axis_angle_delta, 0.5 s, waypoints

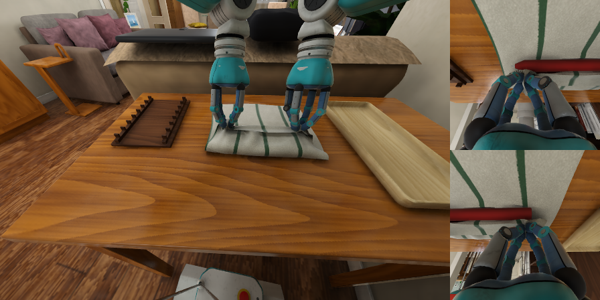R 464 -102 782, -38 -4 -92, -57 -77 27, 4, tips 0 -7 125, 9 0 125, 0 10 123, -7 0 123. L 447 59 781, -37 -4 -93, 73 -63 -26, 5, tips 0 8 125, 9 0 124, 0 -11 123, -5 0 123. Base. Head 10 45. Camera 158 14 981, 70 12 -71, 17 -98 0

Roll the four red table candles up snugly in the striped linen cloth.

right position: 1.8 0.2 0.3; rotation: -0.10 0.99 -0.01 7.6; gripper: 0.0; thumb: 0.0 0.4 -0.4; index: -1.0 0.0 -0.7; middle: 0.0 -0.5 -0.4; ring: 0.6 0.0 -0.5
left position: 1.8 0.2 0.4; rotation: -0.08 1.00 0.01 8.0; gripper: 0.0; thumb: 0.0 -0.5 -0.4; index: -0.8 0.0 -0.6; middle: 0.0 0.5 -0.4; ring: 0.4 0.0 -0.4
base: 0.0 0.0 0.0
